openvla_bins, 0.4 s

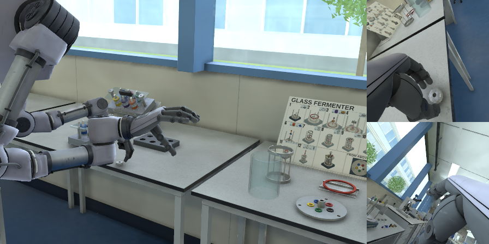R 1 35 1068, 85 53 4, 52 -80 -29, 96, tips 15 -12 123, 26 105 124, 5 106 125, -16 106 122, -40 102 103. L -264 147 1633, -3 96 27, -99 -6 11, 40, tips 15 -19 125, 23 -74 125, 5 -74 126, -11 -40 66, -27 -38 60. Base. Camera 1425, 3 -96 -27

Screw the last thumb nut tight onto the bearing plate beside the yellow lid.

128 128 128 128 128 128 255 128 128 128 128 128 128 128 128 128 128 128 128 128 128 128 129 139 129 130 128 128 106 128 128 128 128 128 128 128 128 128 128 128 128 128 128 128 128 128 128
